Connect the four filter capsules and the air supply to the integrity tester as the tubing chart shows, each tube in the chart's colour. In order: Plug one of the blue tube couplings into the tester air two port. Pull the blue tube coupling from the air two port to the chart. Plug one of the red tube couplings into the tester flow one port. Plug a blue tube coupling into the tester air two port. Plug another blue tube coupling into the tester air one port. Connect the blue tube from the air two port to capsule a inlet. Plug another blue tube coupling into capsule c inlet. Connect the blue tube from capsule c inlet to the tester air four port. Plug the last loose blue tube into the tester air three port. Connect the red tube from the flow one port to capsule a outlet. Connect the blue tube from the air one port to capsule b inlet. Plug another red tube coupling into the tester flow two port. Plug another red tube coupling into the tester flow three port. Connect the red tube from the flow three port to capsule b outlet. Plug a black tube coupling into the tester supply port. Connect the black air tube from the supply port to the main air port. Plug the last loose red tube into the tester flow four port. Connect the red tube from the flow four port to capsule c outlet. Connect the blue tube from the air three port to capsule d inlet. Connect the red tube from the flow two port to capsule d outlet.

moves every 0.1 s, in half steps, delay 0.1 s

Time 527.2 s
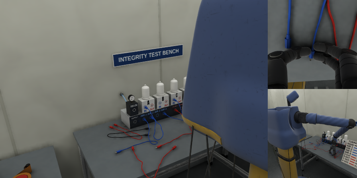C519 R616693595504599487596500528005t500485658i515512658m485513660e692535604

R494438505500512500500
R482406524500534500500
R470388539500556500500e529456489
R461382554500574498500
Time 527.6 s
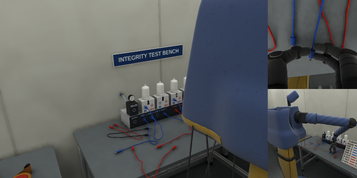C519 R614683597502599487599501517005t500485658i515512658m485513660e697530602

R455386556498584498500
R445400553498586498500
R436416544500586498500
R421436534500586498500e473484517
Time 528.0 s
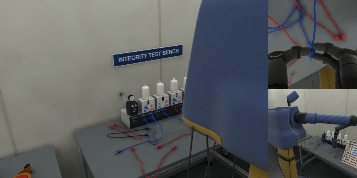C519 R605660608494599487592500461005t500485658i515512658m485513660e702523600

R410454523500586500500
R401474511500584500500
R396492502500582500500
R393508496500584500500e417518536
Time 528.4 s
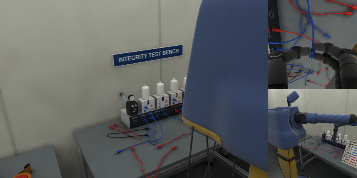C519 R587651614489599493552500415005t500485658i515512658m485513660e694521604

R395518494500584500500e409522535
R401532493500586500500
R405542491502586500500
R413554490502586500500
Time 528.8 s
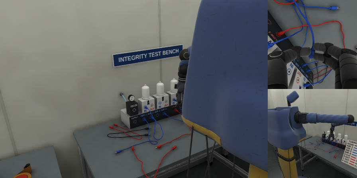C519 R565655614487599500493499400005t500485658i515512658m485513660e675526612

R419562490502586500500
R427568493500582500500e407556511
R431568496500574500500
R441558512502556500500
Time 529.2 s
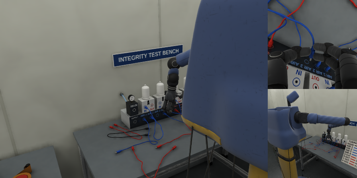C519 R548668613490599507437500422005t500485658i515511658m485513660e654538615

R454548526502536500500
R467534535502518502500
R477524532
R490512521
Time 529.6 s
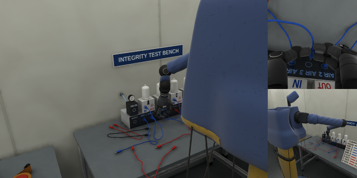C519 R538679618493599510417500444005t500485658i515511658m485513660e640546615

R497502506
R500498498502500500500
hold
R498496498
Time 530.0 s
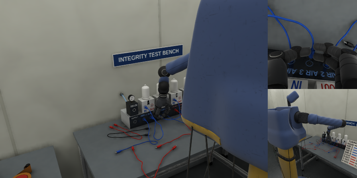C519 R536681621493599510417500444005t500485658i515511658m485513660e639547615

R495498509
R490500521
R492500519498498500500
R493500511
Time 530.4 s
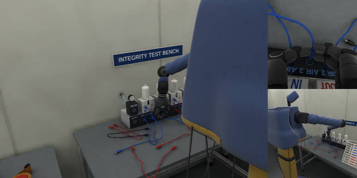C519 R535681624493599511417500444005t500485658i515511658m485513660e637548615

R496502504500500500500
R496502502
R496500502
R496500502
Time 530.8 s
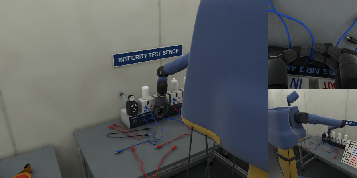C519 R534682626493599510417500444005t500485658i515511658m485513660e636548615

R498500502
R498496502
R496494502
R496494502
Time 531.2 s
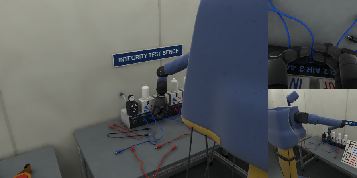C519 R534683627493599510417500444005t500485658i515511658m485513660e636548615

R496496502
hold
hold
hold
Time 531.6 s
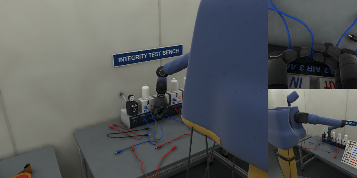C519 R533683627493599510417500444005t500485658i515511658m485513660e635548615

R496494502e492496501
R495494507
R493496511
R491496513
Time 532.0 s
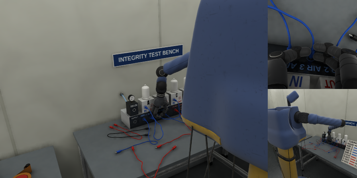C519 R533683628493599510417500444005t500485658i515511658m485513660e635547615

R489494513
R491496513
R493494511
R493494511
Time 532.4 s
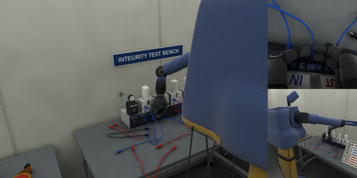C519 R532683629493599510417500444005t500485658i515511658m485513660e634548615

hold
hold
R498494500
R501494492
R503494490
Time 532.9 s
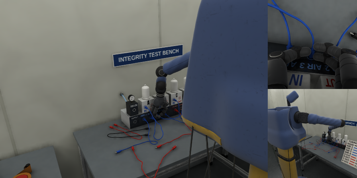C519 R532683629493599510417500444005t500485658i515511658m485513660e634548615

hold
Rt500519487i500487493m500482490
hold
hold
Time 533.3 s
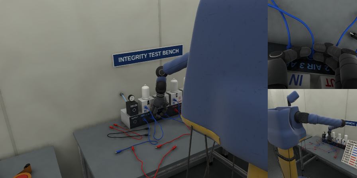C519 R532682629493599510417500444005t500485659i515511658m485513660e635548615

R501496494t500514491i500492496m500488493
Rt500502497i500502499m500499497
Rt500494500i500508501m500507499
Rt500493501i500509502m500508500
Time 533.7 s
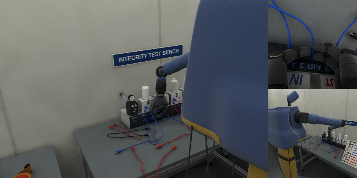C519 R532682629493599510417500444005t500485659i515512659m485513660e635548615

R500498496t500493501i500508502m500508501
Rt500497500i500504501m500503500
Ri500501500
Rt500501500m500499500
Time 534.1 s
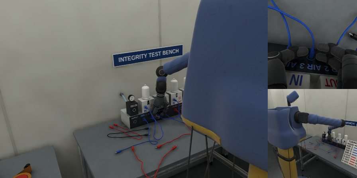C519 R533682628493599510417500444020t500478659i515520660m485521660e635548615

hold
R501488494t500498500i500502500m500502500
R507464485500498500500t500497500
R517446466500486500500
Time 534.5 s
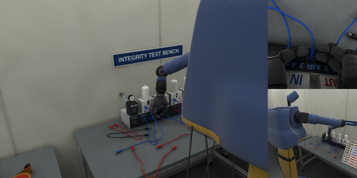C519 R533681628493599510417500444021t500478659i515521660m485521660e635548615

R536450432502460500500e551462505
R549470401502436500500
R541486378500422500500
R518498370498422500500
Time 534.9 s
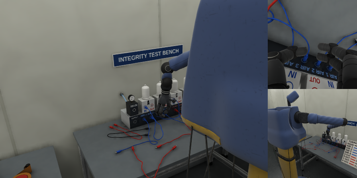C519 R541673609489599508446501416024t500476659i515522660m485522660e646541616

R490504368498426500500e486504501
R470504368498430500500e458510502
R460504369498432500500e444510503
R459504367498434500500e434512502
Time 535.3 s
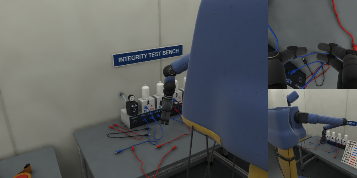C519 R538674586487599502489500401024t500476659i515522660m485522660e642541616

R460504369500434500500e424516499
R462502373500438500500e419520496
R465504381498442500500e419516494
R468502401498450500500
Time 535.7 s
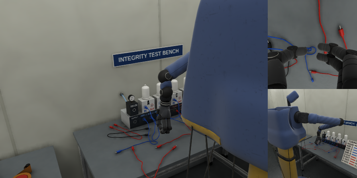C519 R530675559487599496535501406024t500476659i515522660m485522660e625545616

R475500424498462500500
R485500451500476500500
R494498476
hold
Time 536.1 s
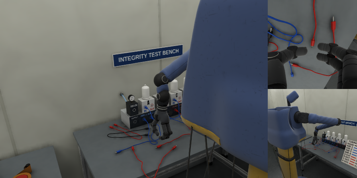C519 R526676545489599493557500418024t500476659i515522660m485522660e612547614

R500498498498500500500
hold
hold
R498520496500502500500
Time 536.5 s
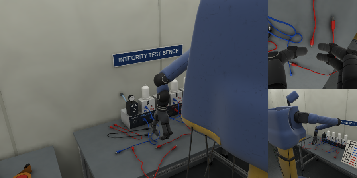C519 R526676545489599492557500418024t500476659i515522660m485522660e612547614

R498544496500504500500
R499560494500506500500
R499560494e501538490
R500550496502504502500
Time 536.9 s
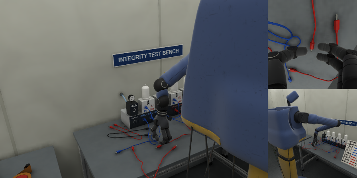C519 R525685545489599492554499416024t500476659i515522660m485522660e611553612

R498536498
R500524496
R502516496
R500506498500500500500
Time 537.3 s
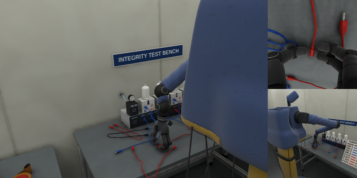C519 R525693544488599493553500415024t500476659i515522659m485522660e611559611

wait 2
R500500498
hold
R502498500i500501502
R504496500
R504498500
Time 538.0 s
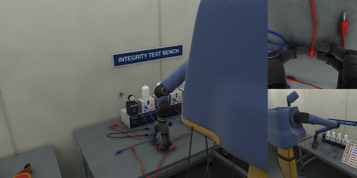C519 R525693545488599492553500415024t500476659i515522659m485522660e611559611

R502500498
hold
R500502498i500502502
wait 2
Rt500505500i500497501m500496500
Ri500496501m500495500
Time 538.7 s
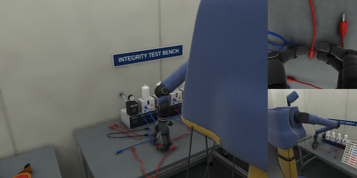C519 R526693545488599492553500415024t500476659i515522660m485522660e611559611

Rt500505500i500496501
Rt500504500i500496501m500495500
Ri500496501m500495500
Rt500503500i500496501m500495500
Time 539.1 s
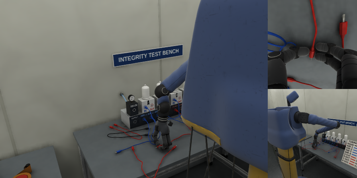C519 R526693545488599492553500415014t500481659i515517659m485517660e611559611

Rt500504500i500496501m500495500
Rt500499500i500500501m500501500
Rt500507496i500495498m500494497
Rt500514491i500489495m500488494
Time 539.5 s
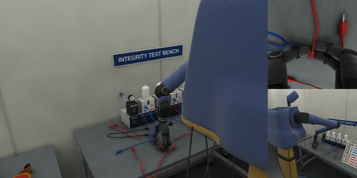C519 R526693545488599493553500415009t500483659i515514660m485514661e611559611

Rt500520487i500485492m500483491
Rt500518488
hold
hold
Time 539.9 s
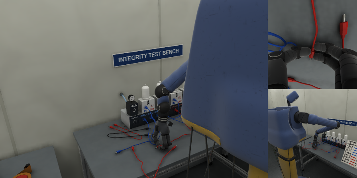C519 R526694545488599492553500415005t500485658i515513659m485513660e612559611

R500498498t500516490i500487494m500485492
Rt500513492i500489495m500488494
Rt500513493i500490496
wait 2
Rt500515491i500488494m500486493
Rt500517489i500487493m500485492
Ri500486493m500484492
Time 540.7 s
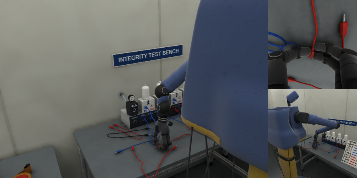C519 R526693545488599493553500415006t500485658i515513659m485513660e612559611

Rt500518488i500485492m500484491
Rt500517490i500486493m500485492
Rt500518488i500485492m500484491
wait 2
R502472500500502500500t500515491i500488494m500486493
R505442508500508500500i500487494
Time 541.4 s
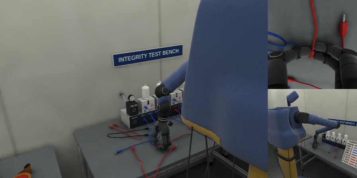C519 R526693545488599492553500415005t500485658i515512659m485513660e612559611

R515416529500524500500t500514491i500489494m500487493e534444519
R529402548502542498500t500516490i500487493m500485492
R536396563502556496500t500518489i500485492m500484491
R541400572500562496500t500519488m500483491
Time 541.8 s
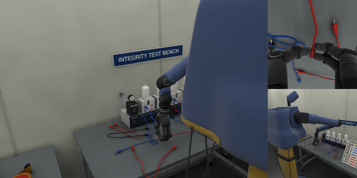C519 R530675553487599496534501406005t500485658i515513659m485513660e622545615

R534408583500568496500e572438513
R529416592500574496500e561434510
R512430603499578494500m500483490
R498448611499580494500
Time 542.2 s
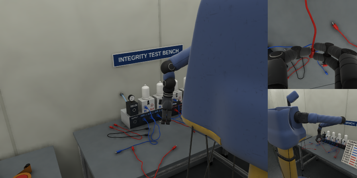C519 R537659568488599501491500400005t500485658i515513659m485513660e633535618

R483466618499582494500
R473482619500582496500
R466496612500572496500e480496502
R467506598500556498500e472500501
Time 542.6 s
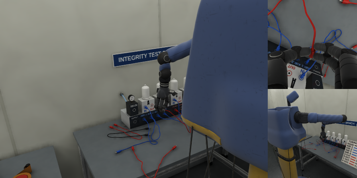C519 R534652593493600505437499422005t500485658i515513659m485513660e637530618

R467512577500538498500
R472516561502522500500
R476518544
R481518534
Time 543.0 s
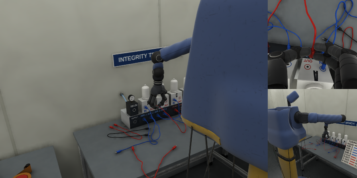C519 R528655611496600505416500445005t500485658i515513659m485513660e631531618

R490510519502500500500
Rt500517489i500486492m500484491
Rt500514492i500488494m500487493
Ri500489494
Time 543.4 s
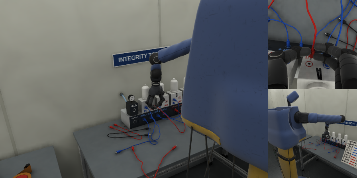C519 R525657616496600506416500446005t500485658i515513659m485513660e628533618

hold
Rt500514492
R498498500504500504500
R497498506509498507500
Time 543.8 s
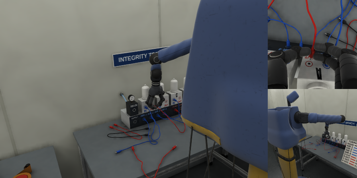C519 R525657616496600507416500446005t500485658i515513660m485513661e628533618

R499500510513496509500
R499500510515496511500
R497500508513498509500t500515491i500488494
R495500507
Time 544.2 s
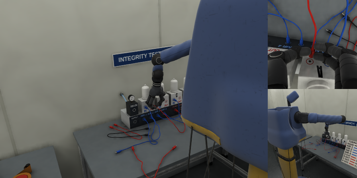C519 R525658619490598514417500444005t500485658i515513660m485513661e632534618

R494500505t500514491
R494500505t500514492i500489494
R496500502
R496500500
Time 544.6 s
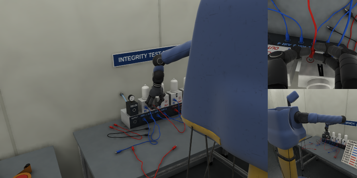C519 R524658621488598517417500444005t500485658i515513660m485513661e633534618

R498500500
R498498502
R498496502
R496496502
